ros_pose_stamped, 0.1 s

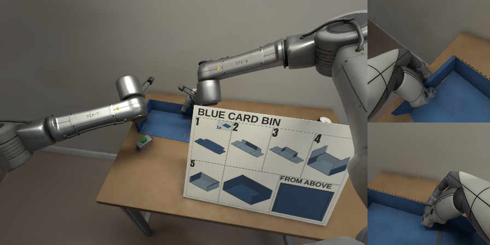R 700 -97 887, 16 46 -87, 91 -40 -5, 0, tips 19 45 120, 20 59 122, 7 48 68, -11 47 59. L 689 82 872, 5 -37 -93, -66 -71 25, 6, tips 17 -41 131, 24 -65 134, 7 -62 133, -11 -62 131. Base. Head -9 47. Camera 132 -11 1406, 67 -10 -73, -15 -99 0
right_pose: {position: {x: 0.7004, y: -0.0974, z: 0.8866}, orientation: {x: -0.814, y: -0.522, z: -0.198, w: 0.158}}
right_gripper: {position: 0.0000}
right_thumb: {thumb_x: 0.0189, thumb_y: 0.0449, thumb_z: 0.1199}
right_index: {index_x: 0.0195, index_y: 0.0591, index_z: 0.1223}
right_middle: {middle_x: 0.0066, middle_y: 0.0482, middle_z: 0.0679}
right_ring: {ring_x: -0.0109, ring_y: 0.0469, ring_z: 0.0591}
left_pose: {position: {x: 0.6888, y: 0.0822, z: 0.8724}, orientation: {x: 0.921, y: -0.340, z: 0.090, w: 0.167}}
left_gripper: {position: 0.0059}
left_thumb: {thumb_x: 0.0173, thumb_y: -0.0412, thumb_z: 0.1314}
left_index: {index_x: 0.0240, index_y: -0.0647, index_z: 0.1339}
left_middle: {middle_x: 0.0065, middle_y: -0.0618, middle_z: 0.1327}
left_ring: {ring_x: -0.0109, ring_y: -0.0625, ring_z: 0.1313}
base: {forward: 0.0000, left: 0.0000, turn_left: 0.000}
head: {pan: -0.151, tilt: 0.820}

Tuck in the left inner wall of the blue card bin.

right_pose: {position: {x: 0.7006, y: -0.0969, z: 0.8759}, orientation: {x: -0.815, y: -0.519, z: -0.202, w: 0.162}}
right_thumb: {thumb_x: 0.0210, thumb_y: 0.0679, thumb_z: 0.1085}
right_index: {index_x: 0.0245, index_y: 0.0366, index_z: 0.1065}
right_middle: {middle_x: 0.0066, middle_y: 0.0475, middle_z: 0.0685}
right_ring: {ring_x: -0.0108, ring_y: 0.0465, ring_z: 0.0603}
left_pose: {position: {x: 0.6891, y: 0.0822, z: 0.8708}, orientation: {x: 0.912, y: -0.345, z: 0.077, w: 0.205}}
left_gripper: {position: 0.0004}
left_thumb: {thumb_x: 0.0164, thumb_y: -0.0698, thumb_z: 0.1180}
left_index: {index_x: 0.0216, index_y: -0.0440, index_z: 0.1252}
left_middle: {middle_x: 0.0057, middle_y: -0.0507, middle_z: 0.1294}
left_ring: {ring_x: -0.0109, ring_y: -0.0602, ring_z: 0.1313}
base: {forward: 0.0001, left: 0.0001, turn_left: 0.000}
